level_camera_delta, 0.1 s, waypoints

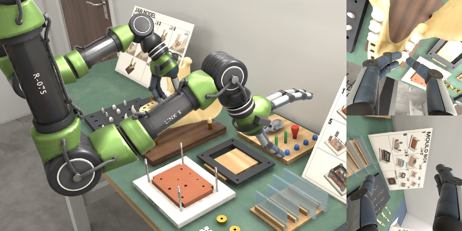R 216 548 883, 81 48 34, 41 -87 27, 126, tips 0 -75 146, 12 74 147, -12 74 147. L -79 641 1231, 0 100 0, 86 0 -52, 11, tips 0 12 146, 12 -14 145, -12 -18 146. Base. Camera 809, -5 49 87, 100 10 0

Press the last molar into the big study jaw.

R499500501500499501500t500500500i500500500m500500500 L500508500500500500489t500495498i500508497m500500500 B500500500
